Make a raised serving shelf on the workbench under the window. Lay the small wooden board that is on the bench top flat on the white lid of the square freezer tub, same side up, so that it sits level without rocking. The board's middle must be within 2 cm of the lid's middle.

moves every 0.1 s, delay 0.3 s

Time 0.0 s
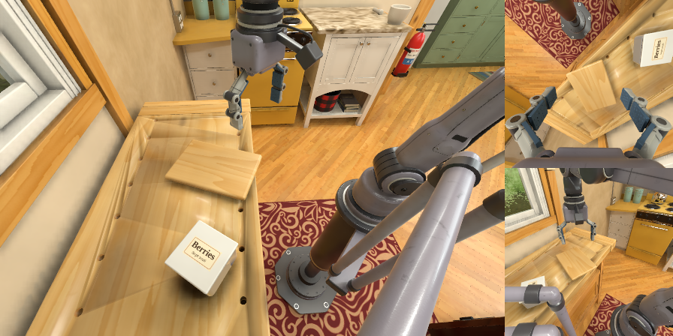C550 R501561338500600500434500425106

hold
R498502500500498500500
R495505499500494500500
R492509498500489500500
R490513498500485500500
R489515498500483500500
R488515497500482500500
R487516497500481500500
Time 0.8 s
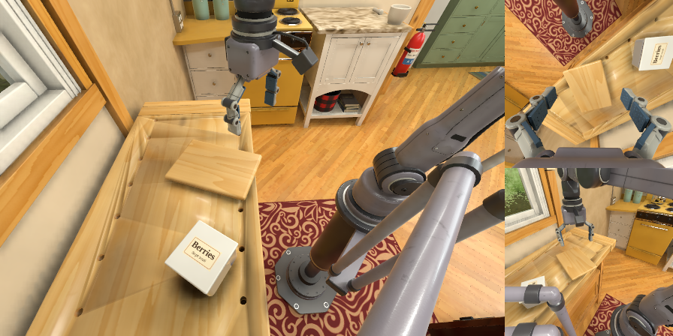C550 R498564338500600500443500418106

R487516497500481500500
R488516497500481500500
R487517497500481500500
R487517497500481500500
R486516497500481500500
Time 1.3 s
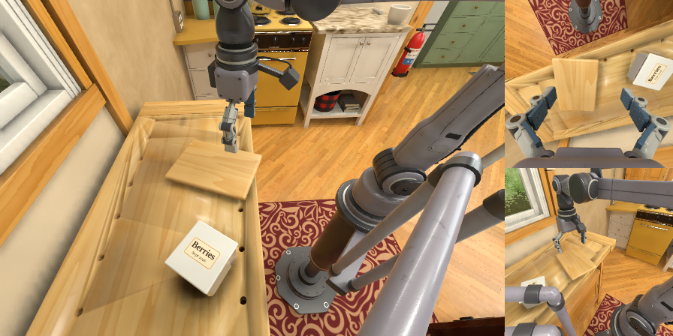C550 R492573336500600500475500403106

R485516497500481501500
R485517497500481501500
R486517497500481500500
R486516498500481500500
R486517498500481500500
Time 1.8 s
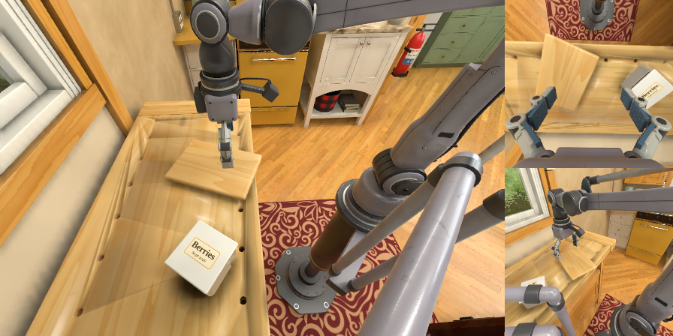C550 R484582335500600500511500401106

R486518497500482500500
R486518497500481500500
R486517497500481500500
R486517497500481500500
R486517498500481500500
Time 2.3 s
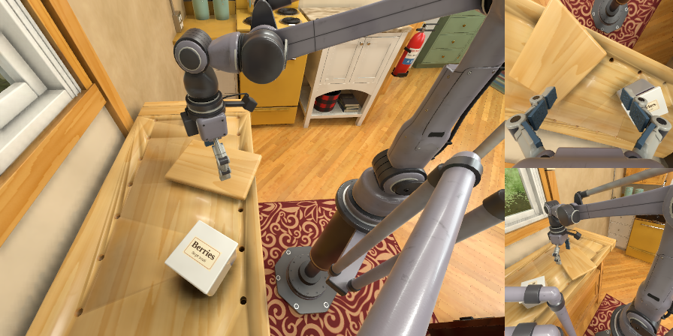C550 R476592333500600500545500411106

R486517499500481500500
R486517499500482500500
R486517498500482501500
R486517497500481501500
R487516497500481500500
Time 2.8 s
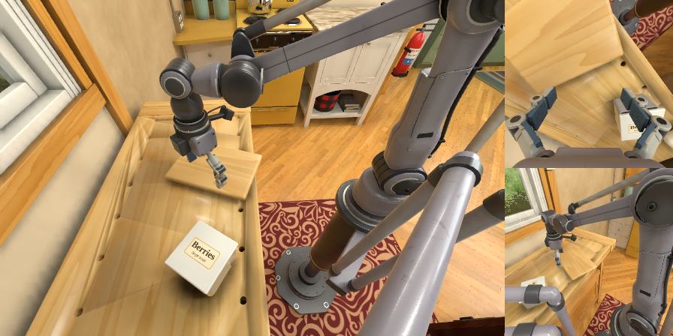C550 R469601332500600500574500433106

R488515497500482500500
R490512498500486500500
R492509499500490500500
R496505499500494500500
R498502499500497500500
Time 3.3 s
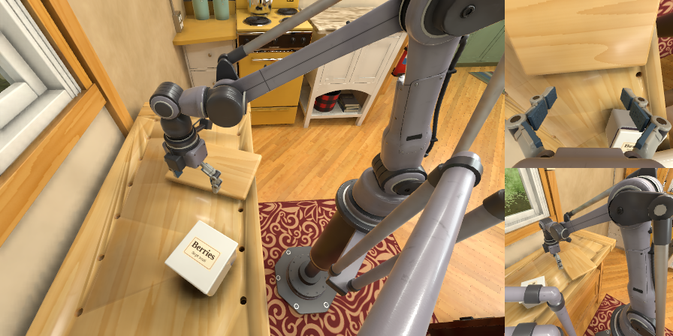C550 R462610330500600500592500461106

R500500500
hold
hold
hold
R500511500
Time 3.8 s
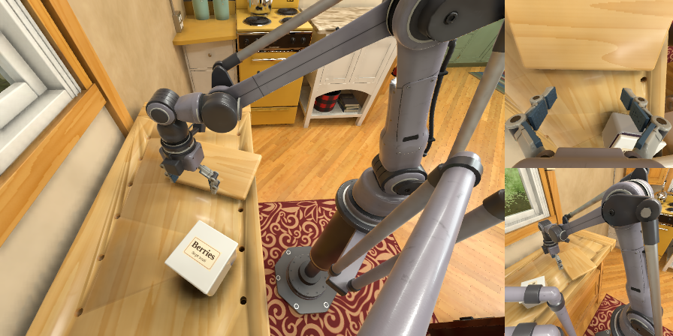C550 R460612330500600500595500469106

R500523500
R500527499
R500525500
R502519506
R505511515
R508504524500499500500
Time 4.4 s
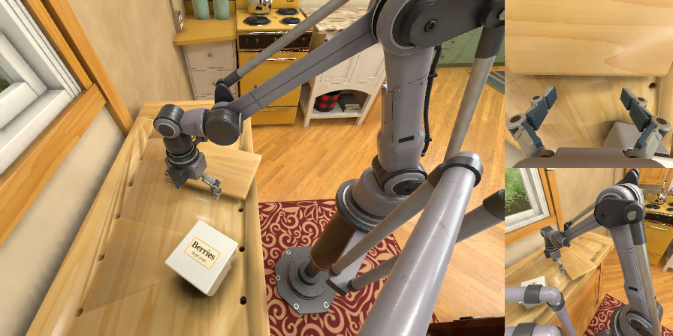C550 R460621330500600500595500469106

R511500530
R513499534500499500500
R512499533500499500500
R510500529500499500500
R507500523
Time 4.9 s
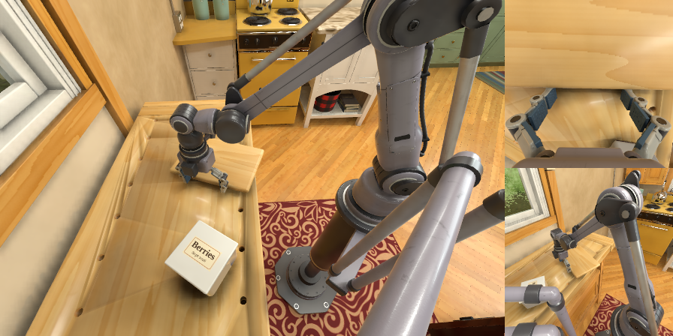C550 R464625341500600500595500470106

R504500514
hold
hold
R503500510500499500500
R507500521
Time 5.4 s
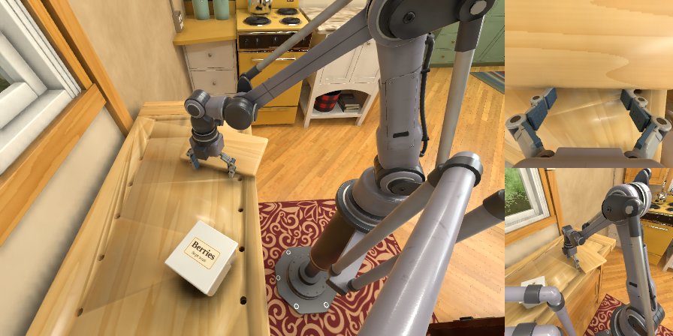C550 R468625353500600500596500471106

R510500531
R511500535500499500500
R511500538
R512500537501499500500
R512500537501499500500
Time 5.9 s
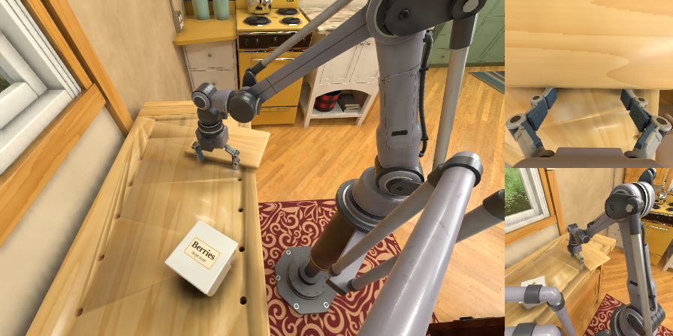C550 R471625363500600499596500473106

R511500536500499500500
R509501533500499500500
R507501529
R505500522
R504498515
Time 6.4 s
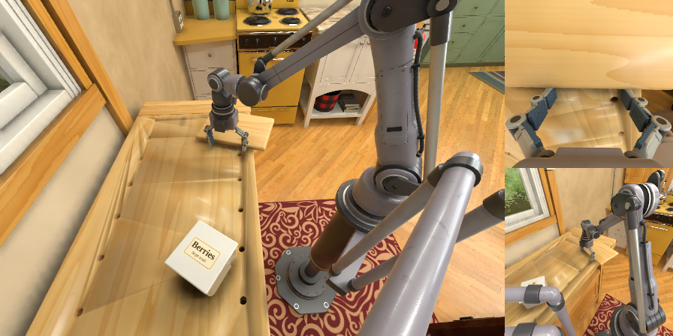C550 R477625382500600499597500475106

R502488507500499500500
R500478501500500500500
R500476498497506501500
R501480499493513502500
R504483502491516503500
